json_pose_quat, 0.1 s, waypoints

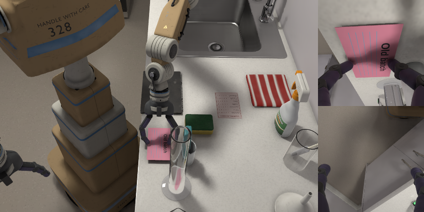R 455 -428 1107, 0 0 -100, 0 100 0, 126, tips 0 -74 146, 0 74 147. L 498 -12 935, 33 -34 -88, 71 70 0, 55, tips 0 35 146, 0 -37 146. Camera 913 -405 1805, -46 44 -77, 69 72 0
{"right": {"position": [0.455, -0.428, 1.107], "rotation": [0.001, -0.001, -1.000, 0.000], "gripper": 0.126, "thumb": [0.000, -0.074, 0.146], "index": [0.000, 0.074, 0.147]}, "left": {"position": [0.498, -0.012, 0.935], "rotation": [0.223, 0.373, 0.895, -0.095], "gripper": 0.055, "thumb": [0.000, 0.035, 0.146], "index": [0.000, -0.037, 0.146]}}

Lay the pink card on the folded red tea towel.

{"right": {"position": [0.454, -0.428, 1.107], "rotation": [0.000, -0.001, -1.000, 0.000]}, "left": {"position": [0.499, -0.011, 0.945], "rotation": [0.223, 0.373, 0.896, -0.095], "gripper": 0.040, "thumb": [0.000, 0.030, 0.145], "index": [0.000, -0.031, 0.145]}}
